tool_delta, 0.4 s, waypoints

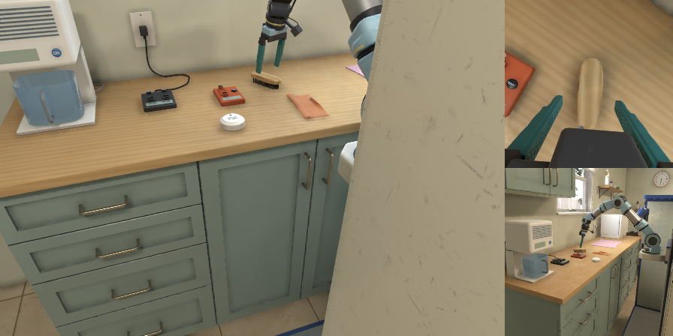R 49 406 1188, -14 98 14, 71 1 71, 80. Camera 1375, -1 57 82, 100 1 0

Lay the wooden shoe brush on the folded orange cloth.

R496499543500500498500
